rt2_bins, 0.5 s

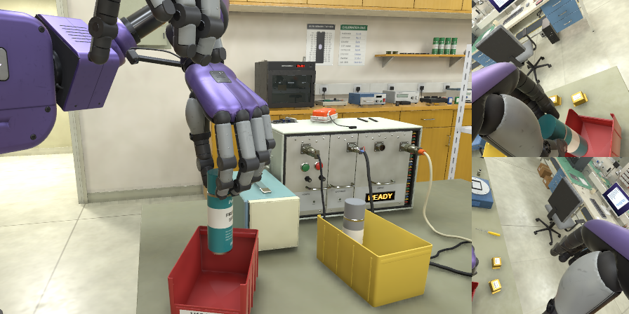R 660 56 531, 0 0 -100, 100 0 0, 168, tips 26 -18 216, 37 182 218, 7 183 219, -22 184 213, -49 181 180. L 628 258 284, 0 0 -100, -91 42 0, 41, tips 26 -47 217, 37 -114 219, 7 -115 219, -22 -109 213, -48 -112 191. Camera 1023 -310 503, -51 83 -24, 85 53 0

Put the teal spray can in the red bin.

0 128 128 128 128 128 128 0 128 128 128 128 128 128 128 128 128 128 128 128 128 128 128 128 128 60 128 128 128 215 128 128 128 128 128 128 128 128 128 128 128 128 128 128 128
